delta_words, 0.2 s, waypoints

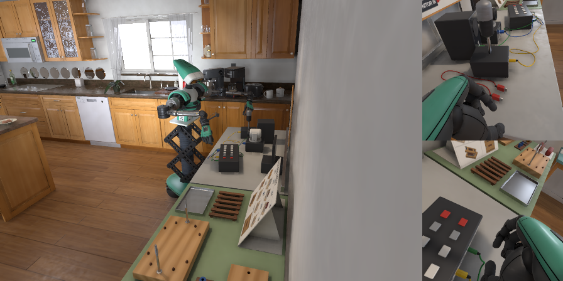R -14 737 1719, 30 95 6, -10 10 -99, 11, tips 17 28 106, 18 66 108, 6 43 73, -10 41 63, -21 40 57. L 302 763 2497, -47 87 -13, -27 0 96, 11, tips 15 -28 124, 15 -65 126, 6 -43 74, -10 -40 66, -21 -39 60. Base. Camera 899, -1 38 92, 100 3 0

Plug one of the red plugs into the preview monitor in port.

R right 14 up 59 away 15 tipnear 3 ccw 4 tipright 1 close 1t500500500i500499500m501500502r500500501l500500501 L left 9 down 27 away 20 tipnear 1 cw 11 tipleft 4 close 1t500500500i500500500m500500499r500500500l500500500 B500500500
